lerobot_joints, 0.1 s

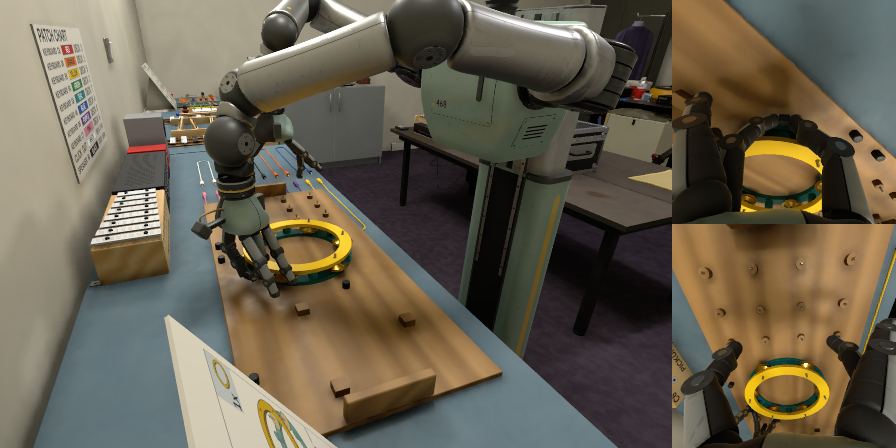R joints 122 35 -121 110 -71 20 -14, 506 -192 937, 0 0 -100, -100 9 0, 100, tips 0 -60 145, 23 100 131, 0 58 147, -23 103 129. L joints 105 2 -129 60 -66 32 -91, 652 78 859, -1 3 -100, 50 -87 -3, 8, tips 0 14 145, 23 -84 142, 0 -12 147, -23 -84 143. Torso joints 661. Base. Camera 769 685 1239, -39 -81 -43, -90 44 0
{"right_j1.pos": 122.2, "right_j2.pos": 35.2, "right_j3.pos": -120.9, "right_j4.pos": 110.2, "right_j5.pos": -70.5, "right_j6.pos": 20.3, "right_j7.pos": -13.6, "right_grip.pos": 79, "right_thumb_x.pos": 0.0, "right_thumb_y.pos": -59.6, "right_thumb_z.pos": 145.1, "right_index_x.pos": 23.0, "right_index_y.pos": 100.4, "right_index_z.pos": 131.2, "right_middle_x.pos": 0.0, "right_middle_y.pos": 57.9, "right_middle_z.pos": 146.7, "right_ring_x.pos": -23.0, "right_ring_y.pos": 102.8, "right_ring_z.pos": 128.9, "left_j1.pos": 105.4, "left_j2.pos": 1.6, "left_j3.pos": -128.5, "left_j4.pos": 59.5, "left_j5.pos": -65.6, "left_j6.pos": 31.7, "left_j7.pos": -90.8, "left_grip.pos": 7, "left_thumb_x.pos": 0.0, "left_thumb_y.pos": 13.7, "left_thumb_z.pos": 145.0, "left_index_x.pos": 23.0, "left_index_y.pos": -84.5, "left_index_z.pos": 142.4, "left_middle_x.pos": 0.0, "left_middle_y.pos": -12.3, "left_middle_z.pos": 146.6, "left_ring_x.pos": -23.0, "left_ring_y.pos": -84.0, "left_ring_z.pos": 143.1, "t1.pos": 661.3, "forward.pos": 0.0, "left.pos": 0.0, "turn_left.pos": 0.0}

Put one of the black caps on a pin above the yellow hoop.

{"right_j1.pos": 122.2, "right_j2.pos": 35.2, "right_j3.pos": -120.9, "right_j4.pos": 110.2, "right_j5.pos": -70.5, "right_j6.pos": 20.3, "right_j7.pos": -13.6, "right_grip.pos": 80, "right_thumb_x.pos": 0.0, "right_thumb_y.pos": -60.0, "right_thumb_z.pos": 145.1, "right_index_x.pos": 23.0, "right_index_y.pos": 103.4, "right_index_z.pos": 128.2, "right_middle_x.pos": 0.0, "right_middle_y.pos": 58.3, "right_middle_z.pos": 146.7, "right_ring_x.pos": -23.0, "right_ring_y.pos": 102.7, "right_ring_z.pos": 129.0, "left_j1.pos": 105.4, "left_j2.pos": 1.5, "left_j3.pos": -128.5, "left_j4.pos": 59.5, "left_j5.pos": -65.6, "left_j6.pos": 31.7, "left_j7.pos": -90.8, "left_grip.pos": 0, "left_thumb_x.pos": 0.0, "left_thumb_y.pos": 7.1, "left_thumb_z.pos": 142.8, "left_index_x.pos": 23.0, "left_index_y.pos": -79.1, "left_index_z.pos": 145.0, "left_middle_x.pos": 0.0, "left_middle_y.pos": -1.7, "left_middle_z.pos": 142.8, "left_ring_x.pos": -23.0, "left_ring_y.pos": -88.8, "left_ring_z.pos": 139.4, "t1.pos": 661.2, "forward.pos": 0.0, "left.pos": 0.0, "turn_left.pos": 0.0}
